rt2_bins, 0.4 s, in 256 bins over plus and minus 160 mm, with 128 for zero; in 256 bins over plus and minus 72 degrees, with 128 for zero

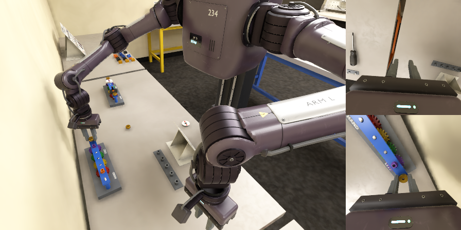R 534 -255 89, 0 0 -100, 81 -59 0, 24. L 430 343 211, 0 0 -100, 0 -100 0, 28. Base. Camera 630 475 699, -49 -63 -60, -79 61 0

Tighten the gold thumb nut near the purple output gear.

0 128 128 128 128 128 125 211 128 128 128 128 128 128 190 128 128 128
